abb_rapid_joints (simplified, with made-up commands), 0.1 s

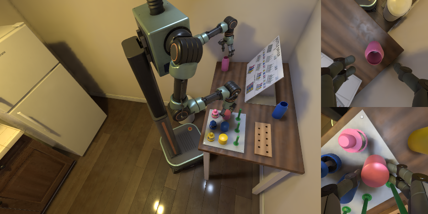R joints -21 2 112 3 -93 -17, 301 -241 74, -2 2 -100, 95 30 -1, 43, tips 0 -30 145, 12 30 147, -12 30 146. L joints 30 -5 70 -4 -101 -88, 573 199 172, 0 0 -100, -1 100 0, 73, tips 0 46 145, 12 -44 146, -12 -44 147. Torso joints 940. Base. Camera -116 -732 994, 3 64 -77, 92 -32 -23
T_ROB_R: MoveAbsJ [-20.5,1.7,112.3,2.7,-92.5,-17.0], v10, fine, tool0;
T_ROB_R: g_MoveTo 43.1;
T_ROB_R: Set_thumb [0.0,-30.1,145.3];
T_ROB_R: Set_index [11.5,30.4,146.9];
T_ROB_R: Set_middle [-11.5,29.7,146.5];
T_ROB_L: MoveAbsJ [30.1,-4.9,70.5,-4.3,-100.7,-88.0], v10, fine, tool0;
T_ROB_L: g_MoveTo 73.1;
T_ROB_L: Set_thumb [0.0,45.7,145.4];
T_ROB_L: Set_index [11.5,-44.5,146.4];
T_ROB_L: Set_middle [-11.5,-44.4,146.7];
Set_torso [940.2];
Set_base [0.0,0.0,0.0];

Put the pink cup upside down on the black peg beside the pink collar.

T_ROB_R: MoveAbsJ [-20.5,1.6,111.5,2.6,-91.7,-17.1], v40, fine, tool0;
T_ROB_R: g_MoveTo 28.1;
T_ROB_R: Set_thumb [0.0,-17.3,142.4];
T_ROB_R: Set_index [11.5,19.2,144.8];
T_ROB_R: Set_middle [-11.5,19.6,144.5];
T_ROB_L: Set_thumb [0.0,46.0,145.4];
T_ROB_L: Set_index [11.5,-44.8,146.4];
T_ROB_L: Set_middle [-11.5,-44.7,146.7];
Set_base [0.0,0.1,0.0];
